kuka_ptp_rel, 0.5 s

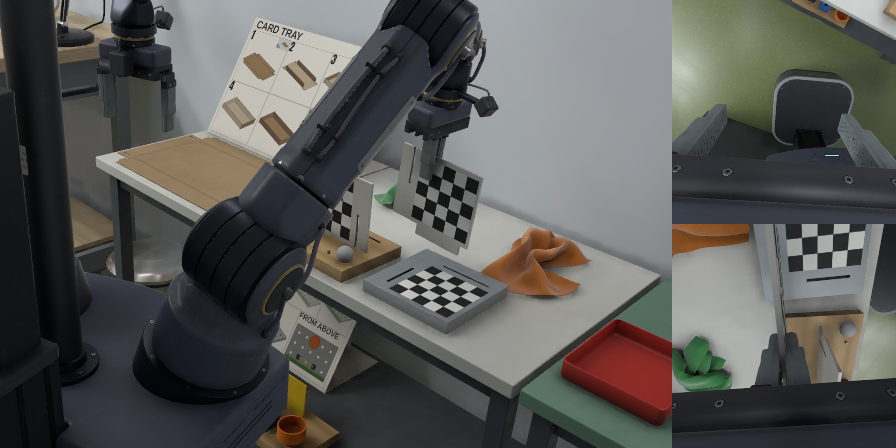R joints 7 36 13 71 -25 74 118, 564 -247 181, 3 7 -100, -95 31 0, 3. L joints -24 8 -12 106 -19 72 19, 384 204 230, 0 0 -100, 0 -100 0, 110. Torso joints 480. Camera -617 -612 660, 82 37 -43, 43 -90 7

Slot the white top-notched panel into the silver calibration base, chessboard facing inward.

R: PTP_REL {A1 8.82, A2 -1.33, A3 1.34, A4 2.42, A5 0.91, A6 -3.07, A7 -7.54}
R: GRIP(0.0)
L: PTP_REL {A1 0.08, A2 0.09, A3 -0.05, A4 0.17, A5 -0.01, A6 -0.28, A7 -0.04}
SET_torso({t1 1.4})
